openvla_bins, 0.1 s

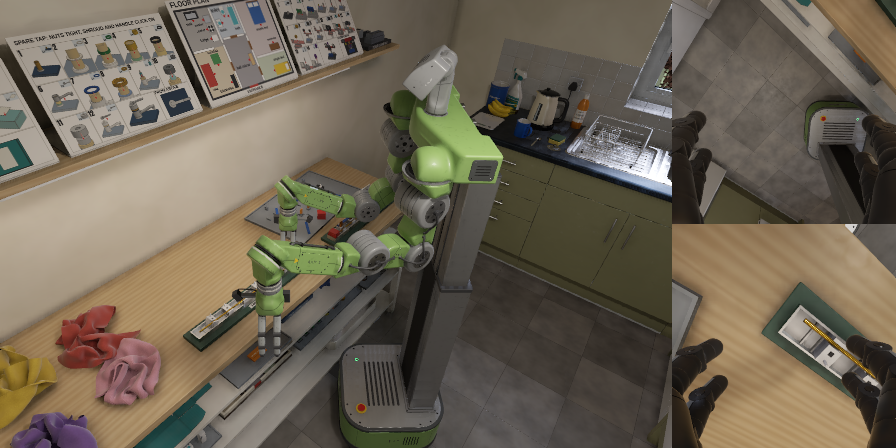R -181 75 1711, -5 79 61, 3 61 -79, 104, tips 18 -59 147, 18 61 147, -18 61 147, -18 -61 147. L -167 271 1160, -5 80 60, -4 -60 80, 126, tips 18 74 147, 18 -74 147, -18 -74 147, -18 74 147. Base. Camera 2068, 5 -80 -60

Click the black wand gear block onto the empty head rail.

128 116 145 129 144 140 185 128 130 128 128 125 128 128 125 128 128 131 128 128 128 128 128 128 128 255 128 128 128 128 128 128 128 128 128 128 128 128 128 128 128
